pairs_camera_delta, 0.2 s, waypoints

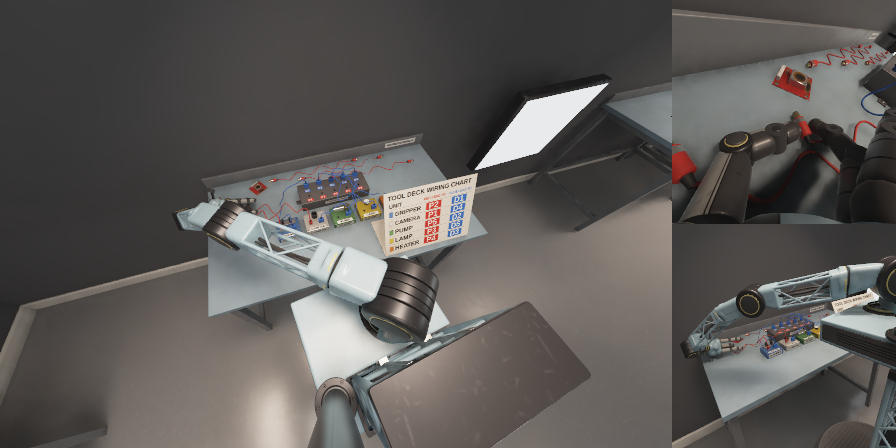R -503 -122 1180, 52 -37 77, 85 23 -47, 11, tips 0 10 162, 30 125 156, 0 44 179, -30 127 155. Camera 1793, 0 -53 -85

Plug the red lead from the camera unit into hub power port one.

position x=+0 y=+0 z=+1 grip=-3 thumb thumb_x=+0 thumb_y=-7 thumb_z=+7 index index_x=+0 index_y=+1 index_z=-1 middle middle_x=+0 middle_y=-11 middle_z=+1 ring ring_x=+0 ring_y=+0 ring_z=+1
